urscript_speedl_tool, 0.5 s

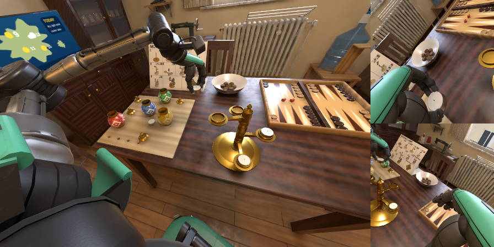R 434 130 134, -36 92 13, -12 -19 98, 96, tips 15 -12 123, 21 106 124, 4 106 125, -13 107 122, -28 104 102. L 13 247 431, 0 100 0, -66 0 -75, 31, tips 15 -23 124, 24 -69 125, 6 -69 125, -10 -43 56, -22 -42 51. Base. Head 35 37. Camera 477, -8 72 69, 99 11 0

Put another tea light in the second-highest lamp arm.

speedl(in_tool([0.000, 0.000, 0.000, 0.00, 0.00, 0.00]), a=5) # right
rq_move(0) # right
set_thumb([0.000, 0.000, 0.000]) # right
set_index([0.000, 0.000, 0.000]) # right
set_middle([0.000, 0.000, 0.000]) # right
set_ring([0.000, 0.000, 0.000]) # right
set_little([0.000, 0.000, 0.000]) # right
speedl(in_tool([0.216, -0.057, 0.017, 0.00, -0.01, 0.15]), a=5) # left
rq_move(212) # left
set_thumb([0.000, 0.000, 0.000]) # left
set_index([0.000, 0.000, 0.000]) # left
set_middle([0.000, 0.000, 0.000]) # left
set_ring([0.000, 0.000, 0.000]) # left
set_little([0.000, 0.000, 0.000]) # left
set_base([0.000, 0.000, 0.000])
set_head([0.00, 0.00])
